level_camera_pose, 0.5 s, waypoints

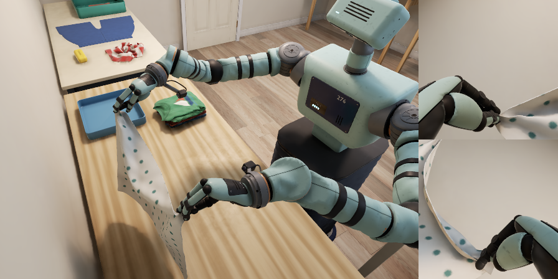R -214 413 531, -65 64 -40, -15 -63 -76, 0, tips 4 46 99, 15 22 95, 2 51 109. L -38 414 245, -77 57 -28, 54 82 19, 0, tips 13 -36 104, 19 -44 106, 4 -35 102. Base. Camera 851, 1 69 72, 100 -1 0
R447603383435564460485437424000t500500500i500500500m500500500 L491604311423557472554582519000t500500500i500500500m500500500 B500500500

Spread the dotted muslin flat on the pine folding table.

Rt514526481i499493494m502476487 Lt507461471i496531481m501509493
